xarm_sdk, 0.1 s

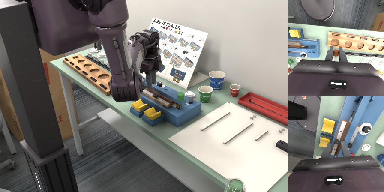R 404 -31 144, 0 0 -100, 94 33 0, 33. L 358 294 248, 0 0 -100, 5 100 0, 17. Base. Camera -369 -870 779, 56 65 -52, 73 -68 -6
right.set_servo_cartesian([403.6, -30.6, 144.1, -180.0, 0.0, 109.5])
right.set_gripper_position(252)
left.set_servo_cartesian([357.9, 293.7, 248.5, -179.7, -0.2, 176.9])
left.set_gripper_position(129)
base.move(0.0, 0.0, 0.0)

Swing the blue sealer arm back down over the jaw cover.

right.set_servo_cartesian([380.1, -39.5, 145.7, -179.6, 0.1, 123.7])
left.set_servo_cartesian([358.1, 293.9, 248.5, -179.7, -0.2, 176.9])
left.set_gripper_position(0)
